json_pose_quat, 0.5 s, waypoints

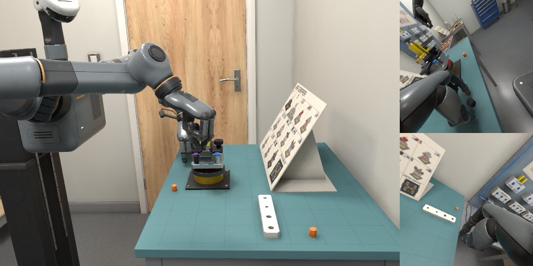R 509 -286 220, 0 -1 -100, 96 -27 0, 0, tips 14 42 122, 24 51 125, 6 44 68, -13 41 61. L 403 169 24, 1 -1 -100, -25 97 -1, 18, tips 17 -23 123, 26 -70 125, 6 -44 75, -13 -41 67. Base. Camera 584 -1019 467, -10 95 -28, 99 8 -6
{"right": {"position": [0.509, -0.286, 0.220], "rotation": [0.002, 0.797, 0.604, -0.002], "gripper": 0.000, "thumb": [0.014, 0.042, 0.122], "index": [0.024, 0.051, 0.125], "middle": [0.006, 0.044, 0.068], "ring": [-0.013, 0.041, 0.061]}, "left": {"position": [0.403, 0.169, 0.024], "rotation": [0.002, -0.126, 0.992, -0.003], "gripper": 0.018, "thumb": [0.017, -0.023, 0.123], "index": [0.026, -0.070, 0.125], "middle": [0.006, -0.044, 0.075], "ring": [-0.013, -0.041, 0.067]}, "base": [0.000, 0.000, 0.000]}

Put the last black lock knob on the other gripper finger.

{"right": {"rotation": [0.002, 0.797, 0.604, -0.001], "thumb": [0.015, 0.043, 0.121], "index": [0.024, 0.049, 0.124], "ring": [-0.013, 0.041, 0.060]}, "left": {"position": [0.404, 0.169, 0.020], "rotation": [0.003, -0.127, 0.992, -0.004], "gripper": 0.013, "thumb": [0.017, -0.027, 0.123], "index": [0.026, -0.066, 0.125], "middle": [0.006, -0.043, 0.075]}}
